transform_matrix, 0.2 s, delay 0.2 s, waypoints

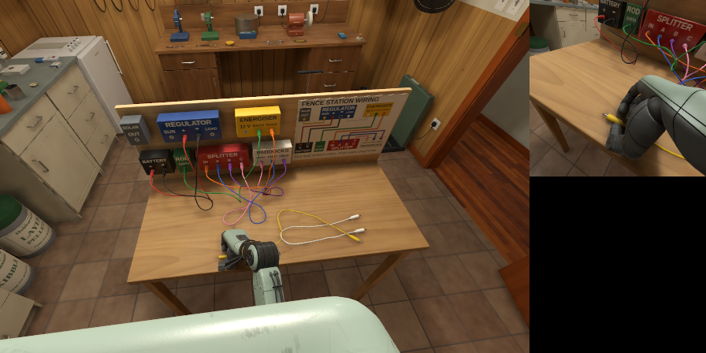R -57 439 -1, -36 -6 -93, -17 98 0, 12, tips 23 34 129, 23 78 130, 8 52 89, -13 49 79. Base. Head 83 48. Camera 39 78 804, 8 66 -74, 99 -12 0
matrix: -0.915 -0.173 -0.365 -0.057 -0.161 0.985 -0.062 0.439 0.370 0.002 -0.929 -0.001; gripper: 0.012; thumb: 0.023 0.034 0.129; index: 0.023 0.078 0.130; middle: 0.008 0.052 0.089; ring: -0.013 0.049 0.079
base: 0.000 0.000 0.000
head: 1.452 0.839

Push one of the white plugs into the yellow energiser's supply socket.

gripper: 0.011; thumb: 0.022 0.033 0.129; index: 0.023 0.079 0.130; middle: 0.008 0.052 0.090; ring: -0.013 0.049 0.078
